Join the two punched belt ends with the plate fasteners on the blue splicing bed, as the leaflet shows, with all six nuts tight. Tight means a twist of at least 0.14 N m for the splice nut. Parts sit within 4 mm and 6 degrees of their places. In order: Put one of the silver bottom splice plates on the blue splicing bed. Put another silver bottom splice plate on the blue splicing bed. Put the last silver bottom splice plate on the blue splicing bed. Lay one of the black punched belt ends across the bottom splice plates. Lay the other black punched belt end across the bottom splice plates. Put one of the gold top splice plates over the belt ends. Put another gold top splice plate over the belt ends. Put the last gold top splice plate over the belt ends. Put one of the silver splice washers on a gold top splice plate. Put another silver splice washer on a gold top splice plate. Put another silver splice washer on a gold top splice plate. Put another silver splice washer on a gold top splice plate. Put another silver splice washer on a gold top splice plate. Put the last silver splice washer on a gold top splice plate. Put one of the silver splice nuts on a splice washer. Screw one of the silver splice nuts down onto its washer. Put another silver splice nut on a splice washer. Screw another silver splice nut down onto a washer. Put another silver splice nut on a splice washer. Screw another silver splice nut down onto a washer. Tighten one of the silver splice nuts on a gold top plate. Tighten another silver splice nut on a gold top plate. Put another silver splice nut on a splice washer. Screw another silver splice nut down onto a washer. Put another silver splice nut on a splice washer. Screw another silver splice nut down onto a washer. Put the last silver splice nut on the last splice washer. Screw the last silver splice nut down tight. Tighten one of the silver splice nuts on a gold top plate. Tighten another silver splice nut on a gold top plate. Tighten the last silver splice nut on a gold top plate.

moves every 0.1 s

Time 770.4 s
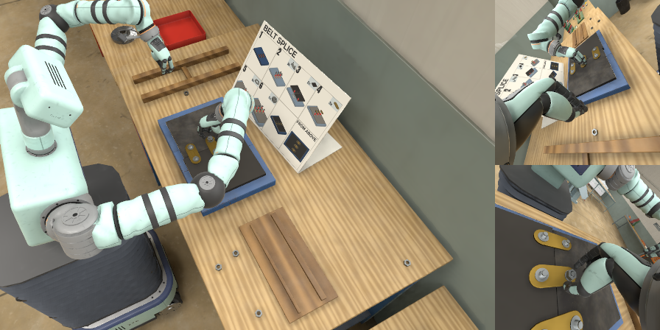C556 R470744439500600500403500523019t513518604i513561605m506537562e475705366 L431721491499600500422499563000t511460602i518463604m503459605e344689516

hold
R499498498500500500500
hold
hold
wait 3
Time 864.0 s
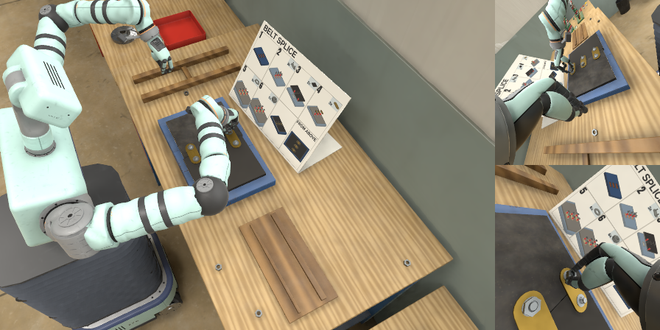C556 R486743447500600500571500570005t513528605i513552606m505538554e477691356 L431721491499600500422499563000t511459602i517465603m503461604e344689516

R499500499500531499500m500500499
R499500498500532499500e489486526
R499500498500531500500t501512496e488486527
R500500498500531500500
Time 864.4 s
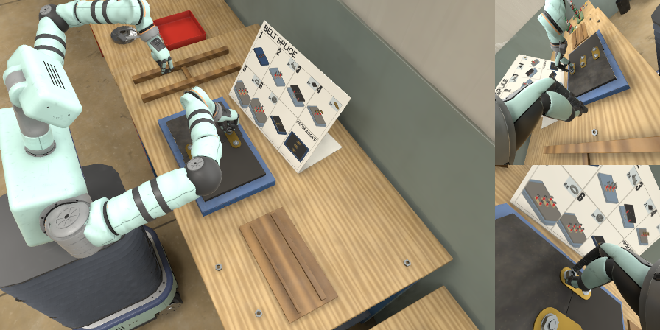C556 R486743446500600500595500530005t514528605i513552606m505538553e473685366 L431721491499600500422499563000t511459602i517465603m503461604e344689516

R500500499500531500500
R499499499500531500500
R499500498500531499500
R500500499499530499500
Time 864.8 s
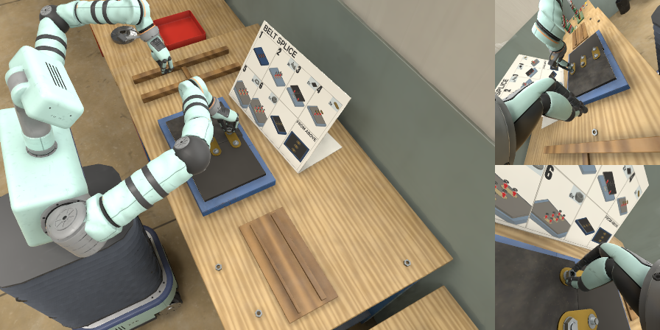C556 R486743447500600500599500483005t513527605i513552606m505538553e466681377 L431721491499600500422499563000t511459602i517465603m503461604e344689516

R500499499499525500500
R499499499500518500500
R500500498500510500500
R500500498
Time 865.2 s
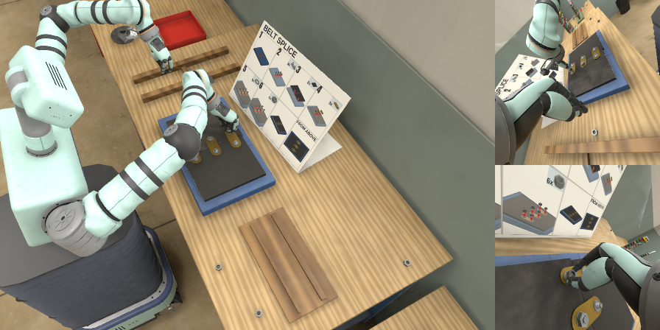C556 R486743447500600500590500456005t513527605i513552606m505538553e460680384 L431721491499600500422499563000t511459602i517465603m503461604e344689516

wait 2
Rt501507498i501494498
Rt500501500i500499500
Rt500499500i500501500
Rt500499500i500502500
Rt500498500i500502500
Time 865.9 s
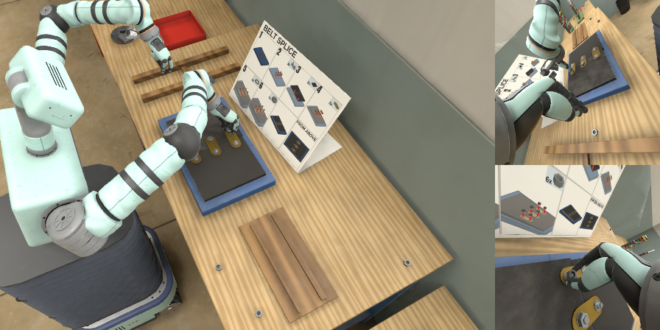C556 R486744447500600499590500456008t512525605i513553606m505538553e460680384 L431721491499600500422499563000t511459602i517465603m503461604e344689516

Rt500498500i499503500
Rt501492500i500507500m500500502
Ri500507499m500499506
Rt500495499m500500505
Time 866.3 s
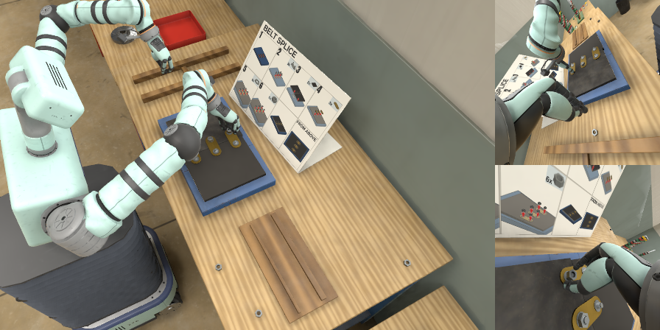C556 R486744447500600499590500456018t513518605i513560605m505537556e460680384 L431721491499600500422499563000t511459602i517465603m503461604e344689516

Rm500500505
Ri500501500m500500504
Rm500499504
R500499499501495500500
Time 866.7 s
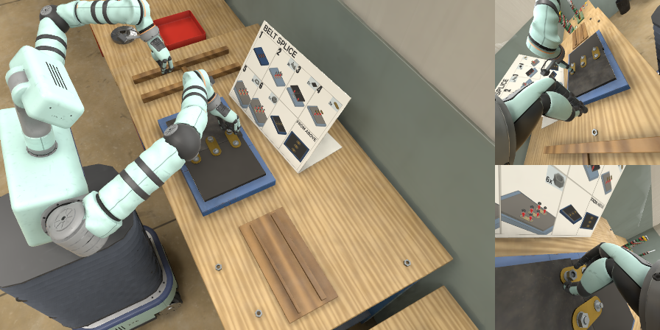C556 R486744447500600500590500457019t513518604i513561605m505536561e460680384 L431721491499600500422499563000t511459602i517465603m503461604e344689516

R500499499500484500500
R499498498500470500500
R499498498500458500500
R500498498500451500500
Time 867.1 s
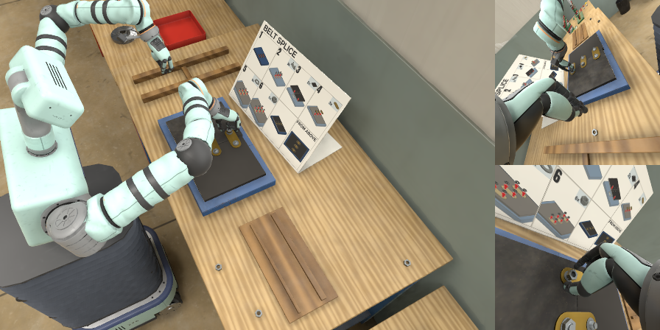C556 R486744447500600499600500507019t512518604i513561605m505536562e468681374 L431721491499600500422499563000t511459602i517465603m503461604e344689516

R500498498501449500500
R500498498501449501500
R500499499500449501500
R500499499500448500500
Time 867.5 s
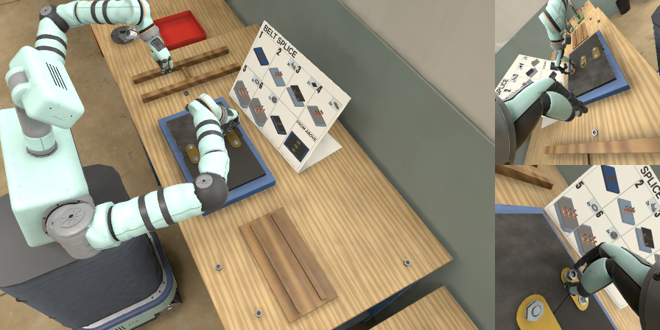C556 R486744447501600498566501575019t512518604i513561605m505536562e477691357 L431721491499600500422499563000t511459602i517465603m503461604e344689516

R499498498501448501500
R500498498501449501500
R501499498501449501500
R500499499500448501500
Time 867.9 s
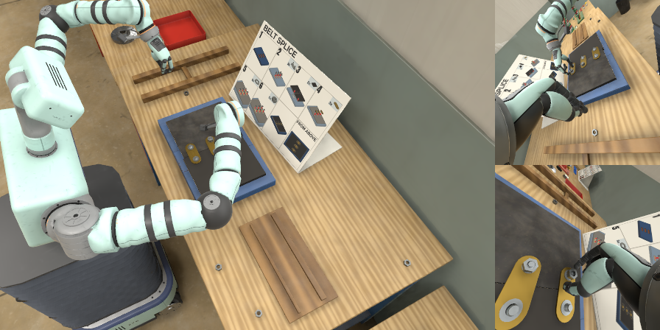C556 R486743446501600499493501600019t512518604i513561605m505536562e479701350 L431721491499600500422499563000t511459602i517465603m503461604e344689516

R499499500500448501500
R499499500501449501500
R499498499500449501500
R499498499500453500500
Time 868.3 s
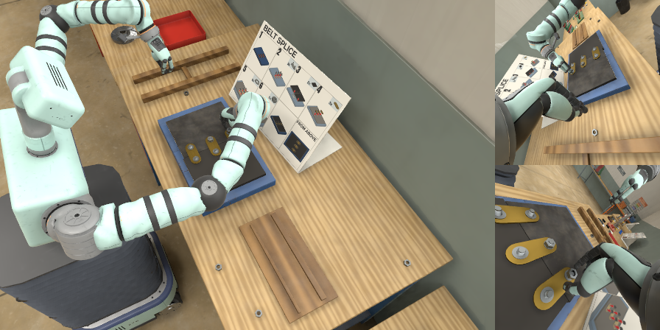C556 R486743446500600500425500566019t512517604i513561605m505536562e475707365 L431721491499600500422499563000t511459602i517465603m503461604e344689516

R498498499500462500500e470493556
R498499499499474500500e470492548
R497500498499488499500e481494528
hold
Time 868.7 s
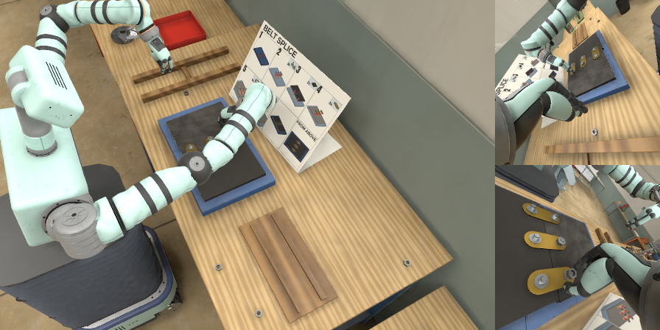C556 R486743447500600501408500539019t512517604i513561605m505536562e466705382 L431721491499600500422499563000t511459602i517465603m503461604e344689516

R498498496
hold
hold
hold
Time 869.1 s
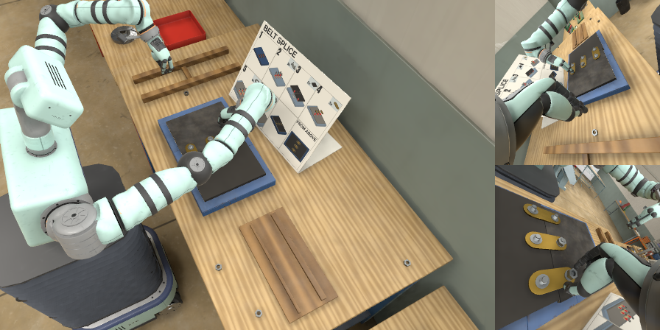C556 R486744447501600500408500540019t512517604i513561605m505536562e465705382 L431721490499600500422499563000t511459602i517465603m503461604e344689516

hold
hold
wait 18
Rt500504500i500495500
hold
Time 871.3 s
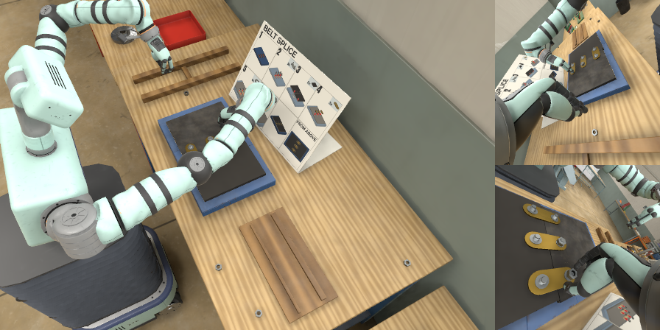C556 R486744447501600500408501540018t512518604i513561605m505536562e465705382 L431721491499600500422499563000t511459602i517465603m503461604e344689516

R498498497i500495500
Rt500503501i500495500
Rt500503500i500495500
Rt500503500i500495500
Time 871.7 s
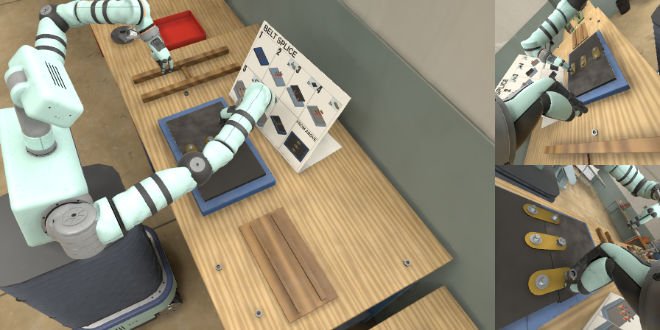C556 R486744447501600500408501540011t513522604i513555605m505536562e466705382 L431721491499600500422499563000t511459602i517465603m503461604e344689516

Rt500504500
Rt500504500i500500499
Rt500504500
Rt500504500
Rt500501500i500498500
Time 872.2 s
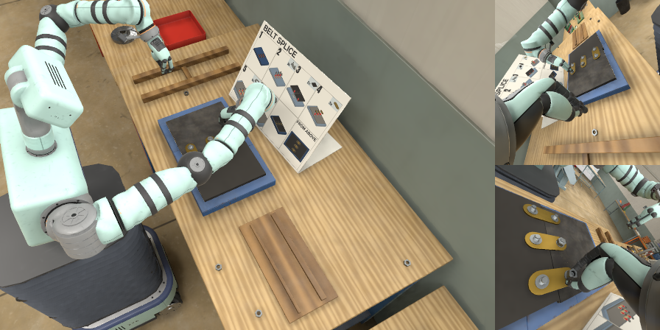C556 R486744447501600500408501540006t513527605i513555605m505536562e466705382 L431721491499600500422499563000t511459602i517465603m503461604e344689516

Rt500504499i501493499m500500499
Rt501508497i502489497m500500497
Rt501509497i502488497
R498499497500507500500t501510497m500500497
R498498497500519500500m500500497e515518475
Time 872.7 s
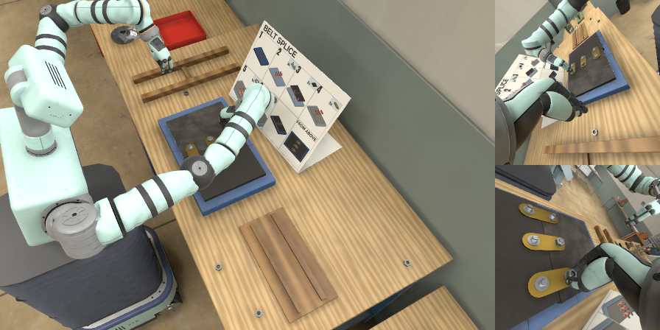C556 R486744447501600499412501547005t512527604i513552605m506536559e467706380 L431721491499600500422499563000t511459602i517465603m503461604e344689516

R499499497500533500500e520524461
R499499497501544500500m500500497
R499499497501550500500
R499499498501552500500
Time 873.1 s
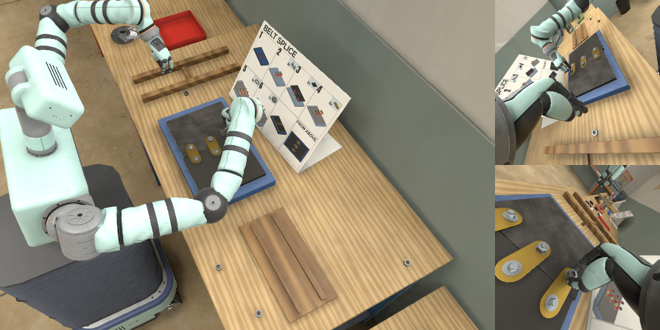C556 R486744446501600499461502592004t512527604i513552605m506536556e476714360 L431721490499600500422499563000t511459602i517465603m503461604e344689516

R499499498501551500500t503510497m500500498
R499499498502551500500
R499499498502552500500
R499499498501552500500m500501499
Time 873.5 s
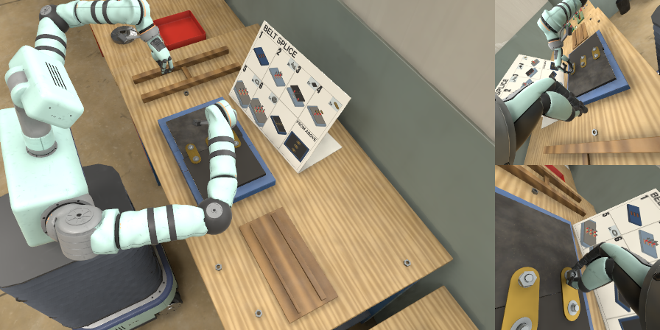C556 R486744446501600499528501596004t512528604i513552605m506536554e479710351 L431721491499600500422499563000t511459602i517465603m503461604e344689516

R499499499501552500500
R499499499501551500500
R499498498500552500500
R499498498500552499500
